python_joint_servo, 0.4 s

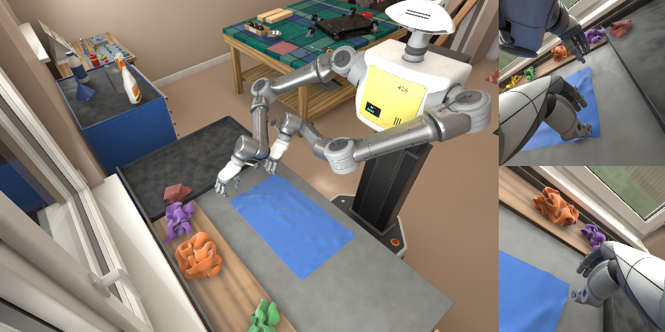R joints 38 54 -60 102 25 -61 70, 672 -296 72, 0 0 -100, 100 -8 0, 34, tips 14 25 134, 25 76 135, 7 76 135, -11 77 132. L joints 74 -17 -97 79 41 -99 137, 432 -294 73, 1 -5 -100, -95 -32 0, 35, tips 14 -25 134, 25 -76 136, 6 -76 135, -11 -77 131. Torso joints 781. Base. Camera 1027 448 1061, -37 -59 -72, -81 59 -7
right.servo_j([0.666, 0.950, -1.043, 1.788, 0.442, -1.072, 1.222])
right.gripper.move(0.034)
right.move_thumb(0.014, 0.025, 0.134)
right.move_index(0.025, 0.076, 0.135)
right.move_middle(0.007, 0.076, 0.135)
right.move_ring(-0.011, 0.077, 0.132)
left.servo_j([1.289, -0.298, -1.689, 1.381, 0.719, -1.725, 2.383])
left.gripper.move(0.035)
left.move_thumb(0.014, -0.025, 0.134)
left.move_index(0.025, -0.076, 0.136)
left.move_middle(0.006, -0.076, 0.135)
left.move_ring(-0.011, -0.077, 0.131)
torso.move(0.781)
base.move(0.000, 0.000, 0.000)

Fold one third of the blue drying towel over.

right.servo_j([0.670, 1.019, -1.036, 1.826, 0.510, -1.010, 1.138])
right.gripper.move(0.035)
right.move_ring(-0.011, 0.076, 0.132)
left.servo_j([1.325, -0.099, -1.715, 1.670, 0.638, -1.622, 2.285])
left.move_middle(0.007, -0.077, 0.135)
torso.move(0.782)
